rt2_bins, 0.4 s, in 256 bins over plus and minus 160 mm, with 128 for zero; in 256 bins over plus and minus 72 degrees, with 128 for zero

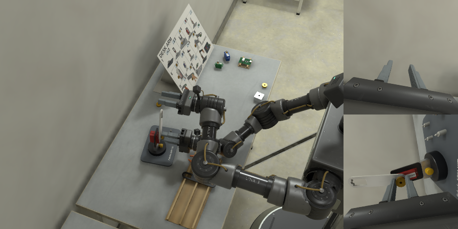R 732 80 117, 98 20 3, 1 9 -100, 24. L 726 76 380, 98 20 4, 21 -95 -25, 44. Base. Camera 176 1032 1657, 30 -55 -78, -90 -43 -3

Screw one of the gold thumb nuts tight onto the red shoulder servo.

0 128 128 128 204 141 135 255 128 128 128 128 128 128 154 128 128 128
